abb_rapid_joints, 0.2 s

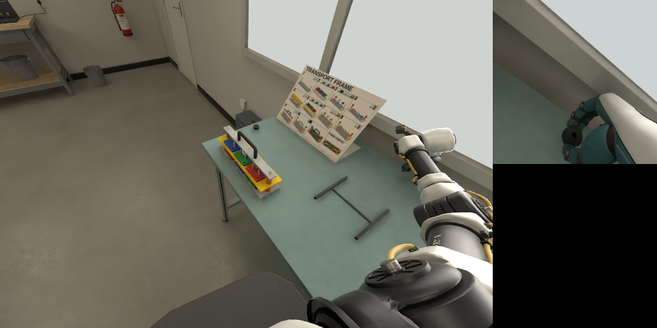R joints 16 65 47 34 -57 51, 305 -838 874, 0 0 -100, 17 -98 0, 23, tips 15 29 124, 24 68 125, 6 67 125, -10 42 57, -22 42 51. Torso joints 333. Base. Head -22 45. Camera 88 -38 1433, 62 -26 -74, -37 -93 1
MoveAbsJ [16.1,64.7,46.9,33.8,-57.3,51.5], vmax, fine, tool0;
g_MoveTo 23.1;
Set_thumb [15.3,29.3,123.6];
Set_index [23.8,67.5,125.1];
Set_middle [6.2,67.2,125.1];
Set_ring [-9.7,41.5,56.6];
Set_little [-21.9,41.7,51.4];
Set_torso [333.4];
Set_base [0.0,0.0,0.0];
Set_head [-21.9,45.0];

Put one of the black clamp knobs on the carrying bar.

MoveAbsJ [17.2,63.6,45.4,32.4,-56.7,50.7], vmax, fine, tool0;
g_MoveTo 8.1;
Set_thumb [17.3,48.3,118.2];
Set_index [22.3,56.7,122.1];
Set_middle [5.8,57.4,121.8];
Set_ring [-10.2,42.2,55.9];
Set_little [-21.6,41.7,51.3];
Set_torso [356.7];
Set_base [0.1,-0.1,0.0];
